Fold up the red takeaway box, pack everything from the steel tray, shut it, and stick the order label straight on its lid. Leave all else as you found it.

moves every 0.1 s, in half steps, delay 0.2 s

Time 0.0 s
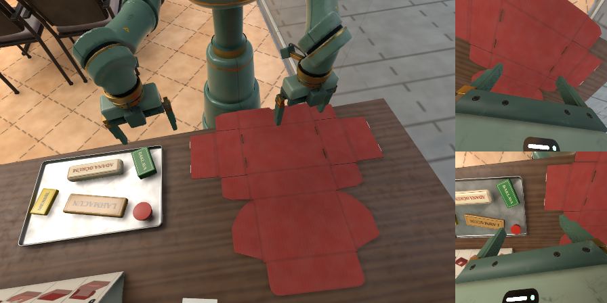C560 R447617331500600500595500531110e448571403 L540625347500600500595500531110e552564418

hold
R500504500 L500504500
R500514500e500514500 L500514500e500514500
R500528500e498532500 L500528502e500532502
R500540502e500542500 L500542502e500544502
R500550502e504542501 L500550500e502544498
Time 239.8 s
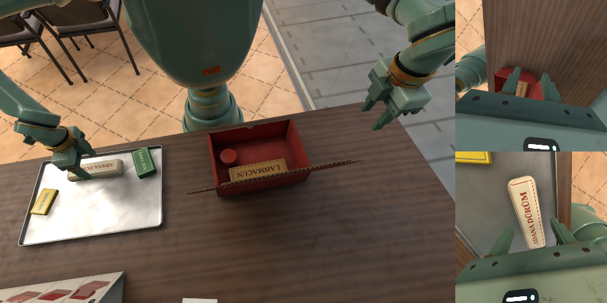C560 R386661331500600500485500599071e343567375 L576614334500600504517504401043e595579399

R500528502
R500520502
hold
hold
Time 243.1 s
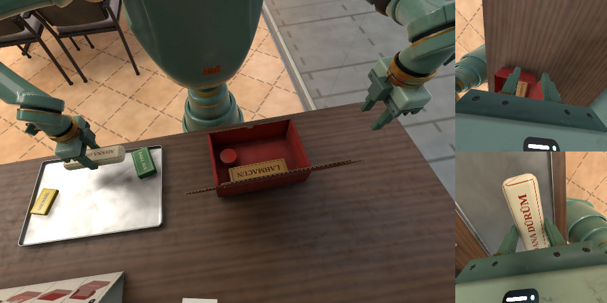C560 R399647332500600500484500599052e344567373 L576614334500600504517504401043e595579399

R566482504
R562486503
R558488503500498500500
R556488502
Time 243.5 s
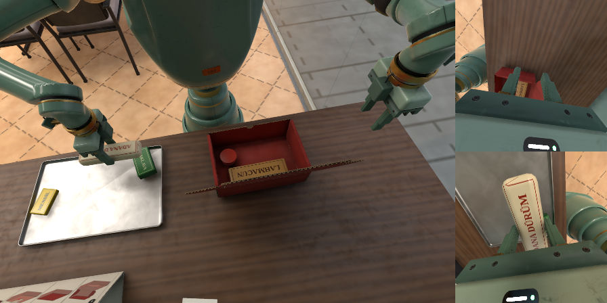C560 R411643333500600500484500599052e348575367 L576614334500600504517504401043e595579399

R560488505
R562488505
R564490505
R564492503
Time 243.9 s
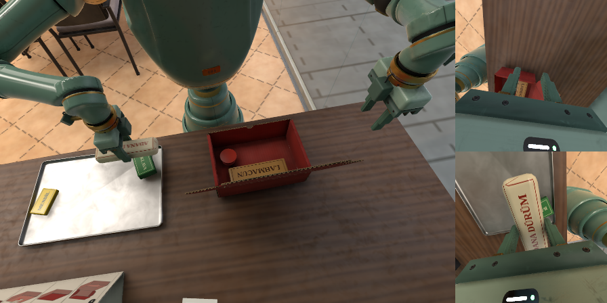C560 R426641334500600500484500599052e357585357 L576614334500600504517504401043e595579399

R562494503500498500500
R560494503
R560494503
R562496503
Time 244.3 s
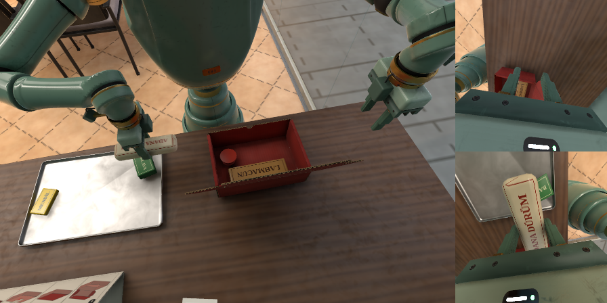C560 R439640334499600500483500599052e369590348 L576614334500600504517504401043e595579399

R562496505500498498500
R562496507
R562498507
R562498507
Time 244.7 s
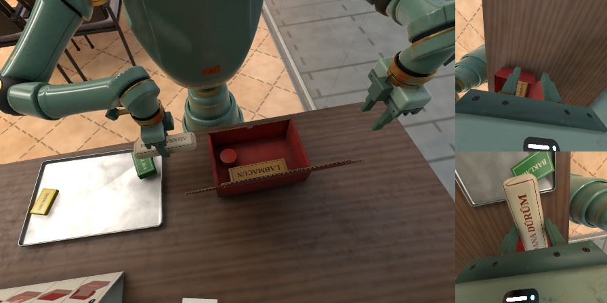C560 R453639335500600500482500598052e381593341 L576614334500600504517504401043e595579399

R562496507
R560496507
R560498507
R559498509
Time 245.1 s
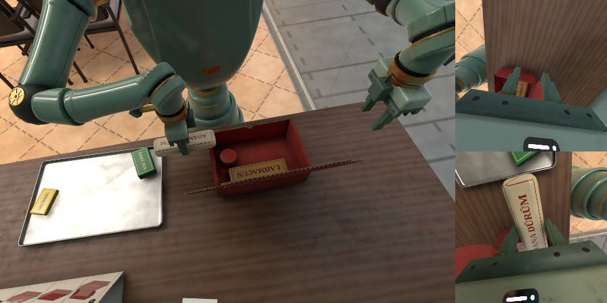C560 R466639337500600500482500598052e394594336 L576614334500600504517504401043e595579399

R561496509
R561496511
R561498511e563506495
R559500511
